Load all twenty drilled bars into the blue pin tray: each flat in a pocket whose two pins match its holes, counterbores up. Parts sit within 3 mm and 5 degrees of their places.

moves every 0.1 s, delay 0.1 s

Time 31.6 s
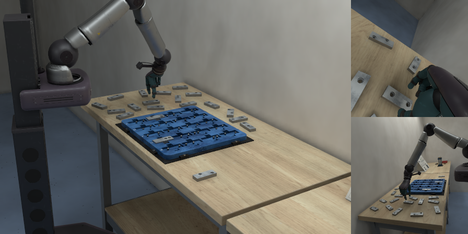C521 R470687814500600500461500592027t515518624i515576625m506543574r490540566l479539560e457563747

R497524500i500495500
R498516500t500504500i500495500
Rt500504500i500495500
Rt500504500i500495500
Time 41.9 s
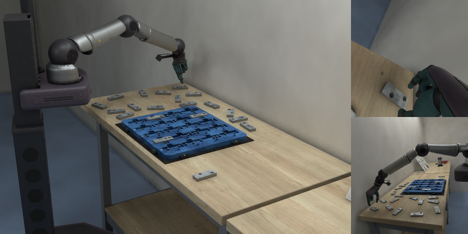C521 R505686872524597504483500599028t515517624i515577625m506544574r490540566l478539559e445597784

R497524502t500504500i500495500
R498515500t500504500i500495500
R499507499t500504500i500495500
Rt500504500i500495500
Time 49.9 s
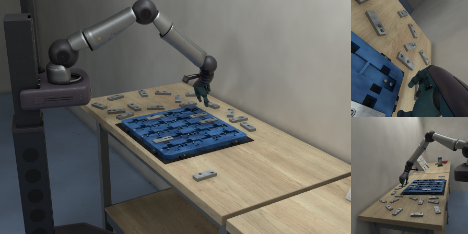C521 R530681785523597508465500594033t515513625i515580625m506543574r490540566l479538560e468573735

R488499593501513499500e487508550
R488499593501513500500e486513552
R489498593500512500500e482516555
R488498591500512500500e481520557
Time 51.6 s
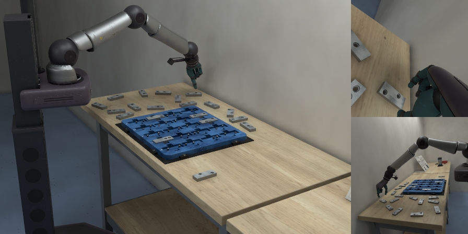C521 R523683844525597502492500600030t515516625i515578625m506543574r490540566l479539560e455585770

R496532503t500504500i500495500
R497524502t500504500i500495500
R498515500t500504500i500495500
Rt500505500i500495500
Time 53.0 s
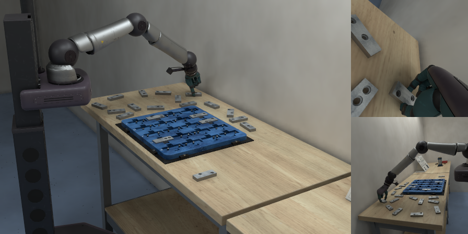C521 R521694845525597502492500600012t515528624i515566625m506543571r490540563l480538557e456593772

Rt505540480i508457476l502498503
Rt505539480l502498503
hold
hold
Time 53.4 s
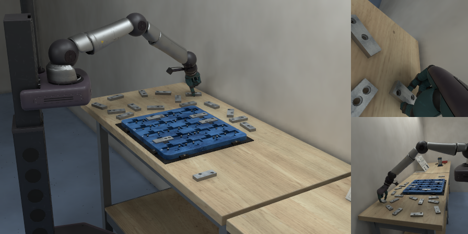C521 R521694845525597502492500600011t515529624i515567625m506543569r490540563l481534561e456593772

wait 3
R500493499
R499486498
R496476492500504500500e496475495
R492468483500510500500
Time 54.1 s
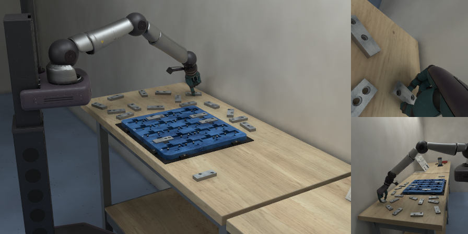C521 R521692845525597502492500600011t516529624i515567625m506543569r490540563l482534562e456591771

R486467470500519500500
R480471457500528500500
R475480445500535500500
R471489436500541500500
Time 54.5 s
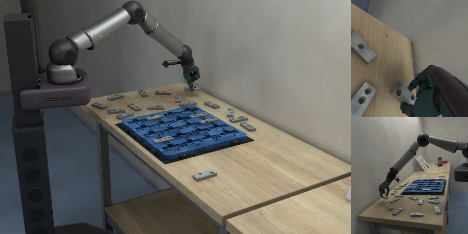C521 R518683837525597497512500599011t516529624i515567625m506543569r490540563l482534562e451572767

R469495430500544500500e494455464
R468499427499545501500e499464461
R467500427499545500500e497471468
R467500428499546500500
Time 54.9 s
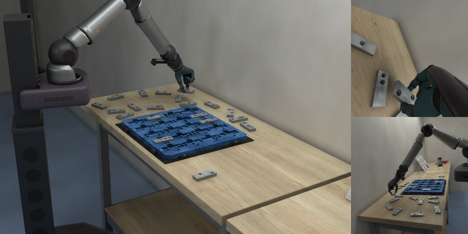C521 R509681816521597488554499584011t516529624i515567625m506543569r490540563l482534562e451560754

R467500428499546500500
R468500428499546500500
R469500428499546500500
R469500428499546500500
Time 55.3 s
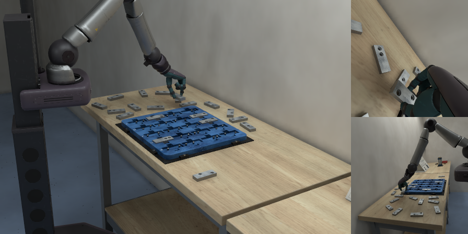C521 R499681795512597479587499549011t516529624i515567625m506543569r490540563l482534562e447553751

R470500428499546500500
R470499428499546500500
R470499427500546500500
R470500427500546500500
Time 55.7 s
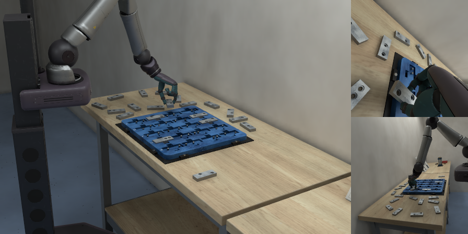C521 R490681773501597476600500504011t516529624i515567625m506543569r490540563l482534562e444549749

R469500427500547501500
R470500428500547501500
R470500427499547501500
R470500429499546500500e507497479
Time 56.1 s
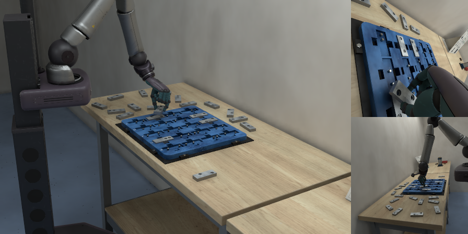C521 R481681754491597478592500462011t516529624i515567625m506543569r490540563l482534562e443548746

R472502434500542500500
R475504442500537500500
R481509455500529500500
R487512467500521500500
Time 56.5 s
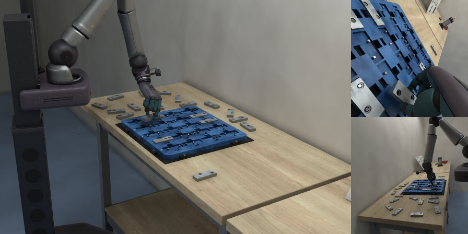C521 R471682732481597485563500423011t516529624i515567625m506543569r490540563l482534562e446547739

R492511481
R496506490500506500500
R498502495
hold
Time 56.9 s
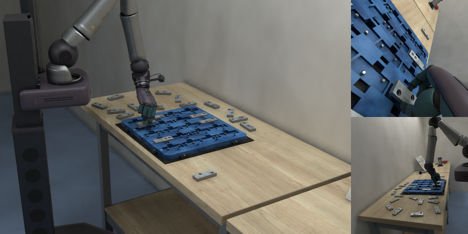C521 R469685726479597487552500415011t516529624i515567625m506543569r490540563l482534562e448549738

hold
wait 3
R500500500
hold
hold
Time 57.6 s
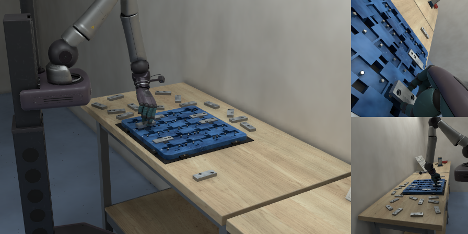C521 R469685725479597487552500414011t516529624i515567625m506543569r490540563l482534562e449549738

hold
R499500499
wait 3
R498501501
R497503502
R497505502
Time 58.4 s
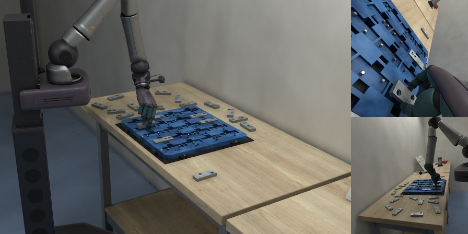C521 R469686726479597487552500414011t516529624i515567625m506543569r490540563l482534562e449549739

R498505501
R499506500
R499506499
R499507499
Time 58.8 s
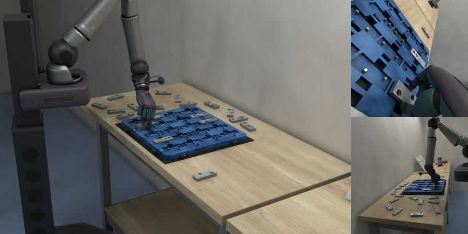C521 R468687726479597487552500414011t516529624i515567625m506543569r490540563l482534562e450551740

R499507499
R499506499
hold
hold
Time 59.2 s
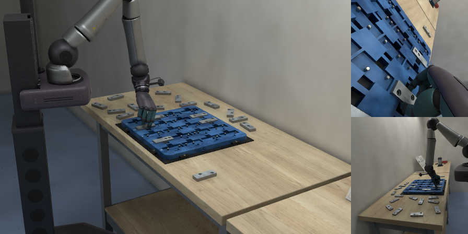C521 R468690726479597487552500414011t516529624i515567625m506543569r490540563l482534562e451553741

hold
R499501499t503531487i506466485l500500501
Rt501511497i502487497l500500501
Rt500499500i500501500l501500500
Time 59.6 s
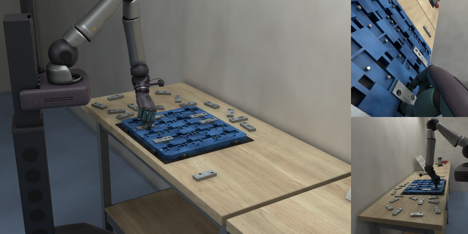C521 R468690726479597487552500414011t515529624i515567625m506543569r490540563l481534562e451553741

R499499499t500497500i500503500l501500500
R499495499t500496500i500505500
R499489500t500484500i500515500m500500502r500500502l499502499
R496482508
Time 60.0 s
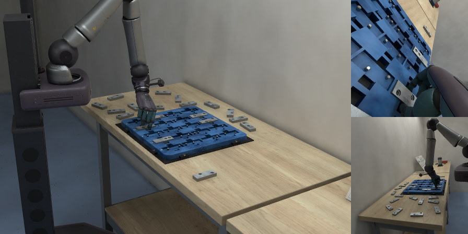C521 R468689726479597487552500414018t515525624i515572625m506543569r490540563l481534562e451553741

R491477519501499499500t500490500i500506500m500500504r500500502l499503498
R483479536501498498500r500500502l500503499e481485506
R476483551502497497500t499500500l500502500e482490515
R470490566502497496500t500501500e484497526
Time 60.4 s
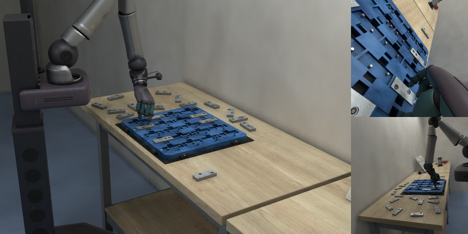C521 R464683735481597488553500415035t515512624i515581626m506543574r490540566l479537560e445547742

R467495576503497496500m500500501l500501500e485503534
R464498582503497496500e485508539
R462499583504496496500e485511541
R461499584504496495500e484513542
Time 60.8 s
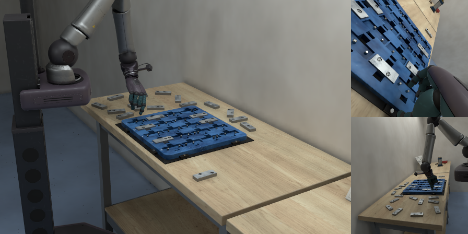C521 R455681759486598490556499417034t515513624i515581626m506543574r490540566l479538560e440549753

R461500584504496495500l500501499e483516543
R461500585504496495500e482519543
R461500585504496496500
R461499584504496496500
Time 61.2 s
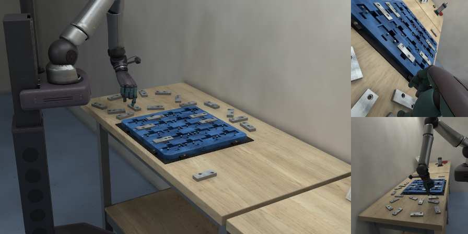C521 R443682785492599493559499419034t515513624i515581626m506543574r490540566l479539559e435554766

R461499584504496496500e476525543
R461499584504496496500e475528542
R461499583504496496500e474531541
R464500577504497496500e473531538
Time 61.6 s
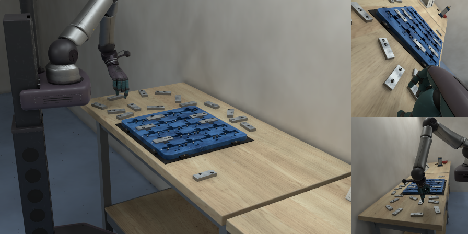C521 R432681811496600496563500422034t515513624i515581626m506543574r490540566l479539559e428562779

R468500567504497496500e474529533
R476499551
R483499536502498498500
R490499520
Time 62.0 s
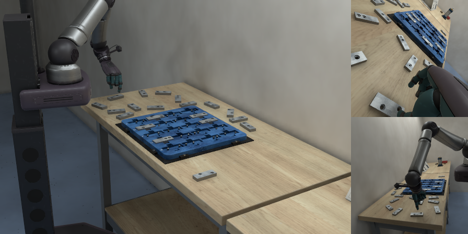C521 R424682830499600499564499424034t515513624i515581626m506543574r490540566l479539559e421569788

R494499510
hold
hold
R499499499501500500500
